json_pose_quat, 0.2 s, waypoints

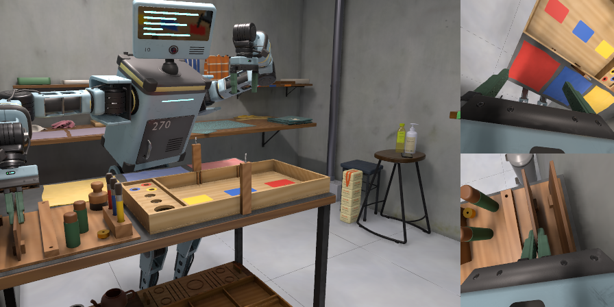R 453 -732 59, 48 -15 -86, -30 -95 0, 5. L 469 82 331, 0 0 -100, 0 -100 0, 110. Base. Camera 1330 -958 377, -65 73 -21, 74 67 -1
{"right": {"position": [0.453, -0.732, 0.059], "rotation": [0.040, 0.954, -0.146, 0.257], "gripper": 0.005}, "left": {"position": [0.469, 0.082, 0.331], "rotation": [0.000, 1.000, 0.000, 0.000], "gripper": 0.110}, "base": [0.000, 0.000, 0.000]}

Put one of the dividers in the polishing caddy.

{"right": {"position": [0.453, -0.731, 0.074], "rotation": [0.041, 0.954, -0.146, 0.257], "gripper": 0.000}, "left": {"position": [0.469, 0.081, 0.331]}}
